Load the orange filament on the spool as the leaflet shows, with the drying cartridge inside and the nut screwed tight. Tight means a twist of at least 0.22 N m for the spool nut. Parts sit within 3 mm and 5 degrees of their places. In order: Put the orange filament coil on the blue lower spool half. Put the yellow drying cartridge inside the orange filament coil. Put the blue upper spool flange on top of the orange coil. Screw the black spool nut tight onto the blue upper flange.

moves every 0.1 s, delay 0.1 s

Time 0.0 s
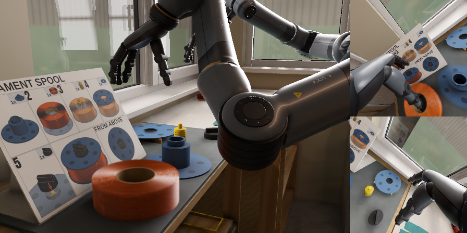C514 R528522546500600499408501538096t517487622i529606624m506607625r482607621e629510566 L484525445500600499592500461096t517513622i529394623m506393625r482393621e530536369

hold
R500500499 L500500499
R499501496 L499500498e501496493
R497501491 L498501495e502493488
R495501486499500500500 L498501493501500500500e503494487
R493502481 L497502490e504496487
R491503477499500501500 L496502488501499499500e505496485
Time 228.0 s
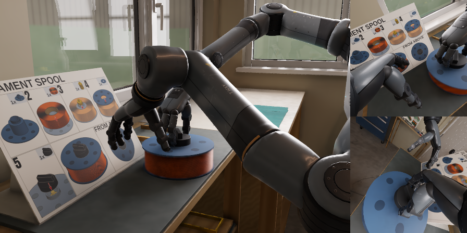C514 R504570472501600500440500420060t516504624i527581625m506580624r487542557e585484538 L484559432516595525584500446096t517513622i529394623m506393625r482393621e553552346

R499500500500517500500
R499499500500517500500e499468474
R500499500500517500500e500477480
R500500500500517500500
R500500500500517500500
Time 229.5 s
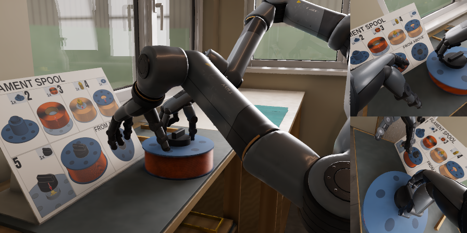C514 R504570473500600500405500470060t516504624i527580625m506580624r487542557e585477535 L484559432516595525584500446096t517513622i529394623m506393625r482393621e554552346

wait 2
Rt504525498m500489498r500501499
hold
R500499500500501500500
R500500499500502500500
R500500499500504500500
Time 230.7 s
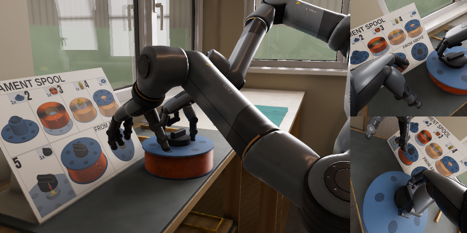C514 R504570473500600499401500487060t517503623i527580625m506579624r486543556e584479534 L484559432516595525584500446096t517513622i529394623m506393625r482393621e554552346

R500499499500516499500
R500499499500517499500t502526499e494497490
R500499499500516500500
R500499499501514500500
R500500499501513500500
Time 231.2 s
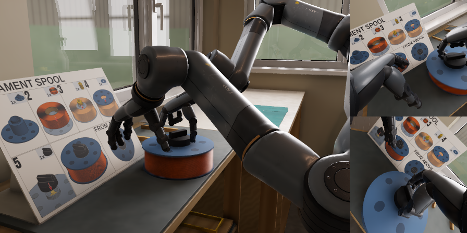C514 R504570473500600499401500515060t516503624i527580625m506580624r486543556e581479531 L484559432516595525584500446096t517513622i529394623m506393625r482393621e554552346

R500500499500511500500
R500500500500509500500
R500500500500506499500
R500500500500504499500
hold
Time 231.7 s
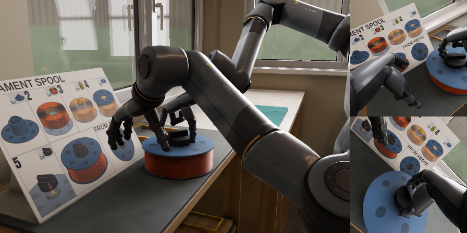C514 R504570473500600499404501529060t516503624i527580625m506580624r486543556e580479528 L484559432516595525584500446096t517513622i529394623m506393625r482393621e554552346

R500500499500501500500
hold
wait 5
R500500499500502500500
R500500499500504500500
R500500499500506500500e498497494
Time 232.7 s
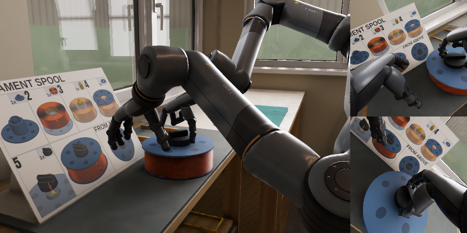C514 R504570473500600499405500531060t516503624i527580625m506580624r486543556e579479528 L484559432516595525584500446096t517513622i529394623m506393625r482393621e554552346

R500499500500509500500
R500500500500511499500
R500500499500513499500
R500500499500515500500
R500500500500516500500
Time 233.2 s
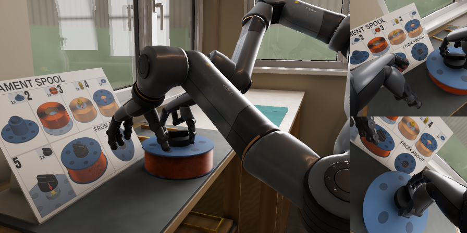C514 R504570473500600499413501549060t516503624i527580625m506580624r486543556e577479523 L484559432516595525584500446096t517513622i529394623m506393625r482393621e553552346

R500500500500516500500
R499500500500514500500t505526499e494500487
R500499500500512500500
R500499500500510500500
R500499500500507499500
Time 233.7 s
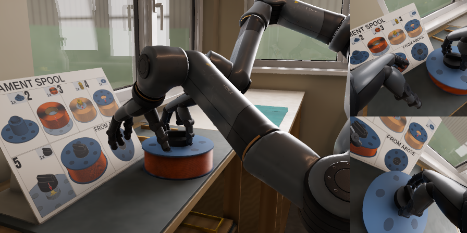C514 R504570473500600499428500569060t517504624i527580625m506580624r486543556e574480518 L484559432516595525584500446096t517513622i529394623m506393625r482393621e553552346

R500499500500505500500
R499500499500503500500
Rt502526498
hold
hold
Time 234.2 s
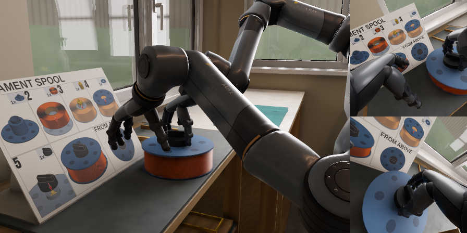C514 R504571473500600499432501574059t517504624i527580625m506580624r486543556e574480517 L484559432516595525584500446096t517513622i529394623m506393625r482393621e553552346

R500499500
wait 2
R500499500500502500500
R500499500500504500500
R500499500500506500500
R500500500500508500500
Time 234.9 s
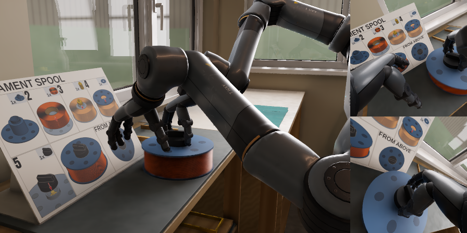C514 R504570473500600499436500577060t517504624i527580625m506580624r486543556e573481516 L484559432516595525584500446096t517513622i529394623m506393625r482393621e554552346

R500500500500511500500
R500500500500513500500
R500500500500515500500
R500500500500516500500e495503487
R500499500500516500500
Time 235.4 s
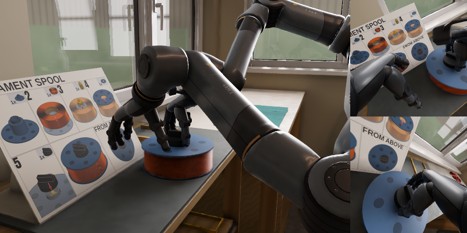C514 R504571473499600499454500589059t517504624i527580625m506580624r486543556e571482513 L484559432516595525584500446096t517513622i529394623m506393625r482393621e554552346

R500499500500514500500
R500499500500512499500
R500499500500509500500
R500499500500507500500t502525498
R500499500500505500500
